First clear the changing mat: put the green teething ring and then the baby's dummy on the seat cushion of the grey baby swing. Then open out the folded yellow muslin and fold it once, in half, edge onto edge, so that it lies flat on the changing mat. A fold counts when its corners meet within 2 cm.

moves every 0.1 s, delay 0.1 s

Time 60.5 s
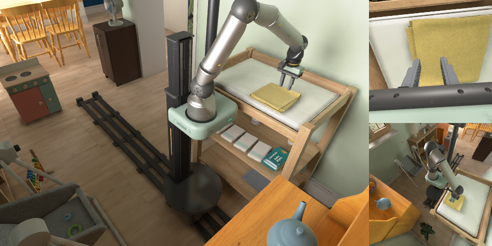C540 R628670520500600500434500575035e553569491

hold
hold
hold
R504510503
R509520506
R513528509
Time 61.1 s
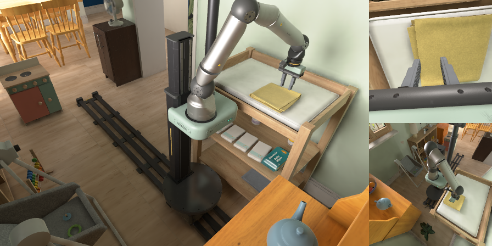C540 R629673521500600500434500576035e557571490

R514532510
R511529508
R506522505
R503517503
R502515501
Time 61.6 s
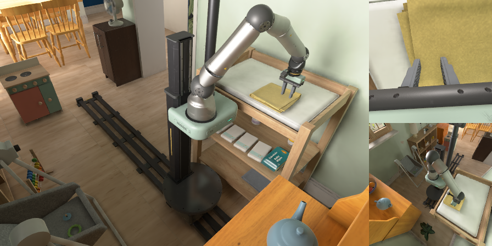C540 R634688524500600500434500575035e570577489

R502514501
R501512501
R500507501
R500503500500500500490
R499501500500500500490
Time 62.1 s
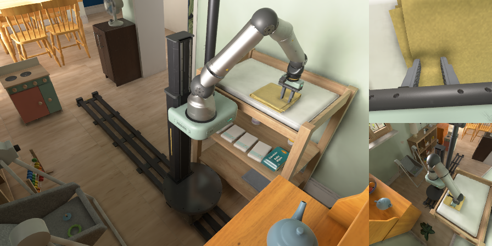C540 R635693525500600500434500575035e573579489

R499501499500500500490
R499501499500500500490
R500501500500500501490
R501501501500500501492
R500501501500500500493
